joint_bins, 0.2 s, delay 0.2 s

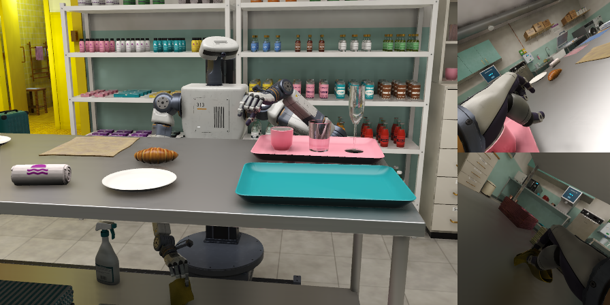R joints 18 7 -43 40 0 25 19, 563 -21 371, 49 37 -79, 64 46 61, 0, tips 14 35 125, 17 52 126, 6 45 63, -10 43 55, -22 42 51. L joints 37 62 -2 140 69 -63 34, 458 192 1004, 49 -39 -78, -71 35 -62, 32, tips 15 -14 124, 15 -79 125, 7 -44 74, -10 -40 66, -21 -39 60. Torso joints 491. Base. Camera 2134 417 1288, -96 -16 -24, -17 99 -1

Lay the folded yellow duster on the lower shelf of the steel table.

120 127 131 126 128 135 121 1 128 128 128 128 128 128 128 128 128 128 128 128 128 128 128 128 128 128 128 128 128 128 87 128 128 128 128 128 128 128 128 128 128 128 128 128 128 128 128 128 128 128
